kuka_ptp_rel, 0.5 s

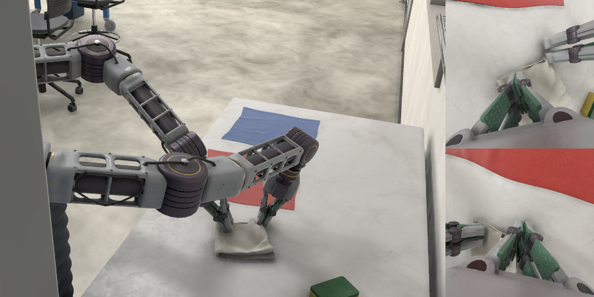R joints 79 22 -81 43 -86 95 -34, 704 -207 26, -25 17 -95, 78 -55 -30, 2. L joints 94 2 -111 81 -108 51 -35, 602 -186 22, 39 -27 -88, 72 -51 48, 0. Torso joints 377. Camera -47 -1269 889, 44 77 -46, 88 -47 5

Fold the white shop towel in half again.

R: PTP_REL {A1 -0.38, A2 0.15, A3 0.03, A4 0.19, A5 -0.06, A6 -0.64, A7 -0.64}
R: GRIP(0.0)
